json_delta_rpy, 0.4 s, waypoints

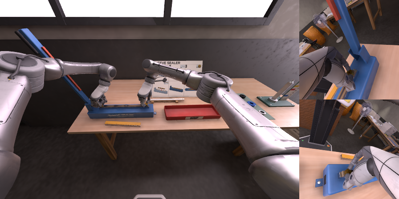R 637 26 90, 0 1 -100, -82 57 0, 4, tips 18 38 122, 19 66 123, 7 49 68, -11 46 60. L 625 323 90, 0 0 -100, 83 -56 0, 4, tips 17 -36 122, 19 -65 123, 7 -49 68, -11 -47 60. Base. Head 0 40. Camera 143 3 552, 76 0 -65, 0 -100 0

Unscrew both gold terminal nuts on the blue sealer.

{"right": {"position": {"x": -0.5, "y": -1.7, "z": 0.3}, "rotation": {"roll": -0.5, "pitch": 0.3, "yaw": 9.3}, "grip": 0.00, "thumb": {"thumb_x": 0.8, "thumb_y": 12.1, "thumb_z": -4.7}, "index": {"index_x": 2.4, "index_y": -15.9, "index_z": -7.8}, "middle": {"middle_x": 0.0, "middle_y": 0.1, "middle_z": 0.0}, "ring": {"ring_x": 0.0, "ring_y": -0.8, "ring_z": 0.6}}, "left": {"position": {"x": 0.4, "y": 0.2, "z": -0.4}, "rotation": {"roll": -0.1, "pitch": 0.3, "yaw": 8.7}, "grip": 0.00, "thumb": {"thumb_x": 1.1, "thumb_y": -15.4, "thumb_z": -5.8}, "index": {"index_x": 2.0, "index_y": 13.1, "index_z": -6.0}, "middle": {"middle_x": 0.0, "middle_y": 0.8, "middle_z": 0.6}, "ring": {"ring_x": 0.0, "ring_y": 0.0, "ring_z": -0.1}}}
